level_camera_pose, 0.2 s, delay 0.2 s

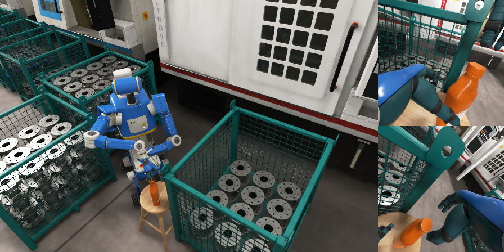R -356 1391 1186, 0 100 0, 34 0 -94, 63, tips 15 8 124, 24 86 125, 6 85 125. L -353 1531 1257, -2 57 -82, -100 0 3, 96, tips 15 10 124, 21 -103 125, 4 -104 125. Base. Camera 2148, -4 63 77, 100 6 0
R411848547500600500534500406063t500500500i500500500m500500500 L412883564498557418400500503096t500500500i500500500m500500500 B500500500

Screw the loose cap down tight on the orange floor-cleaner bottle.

R411839547500600500534500406063m500501500 L412876573498557418400500503096i500499500m500499500
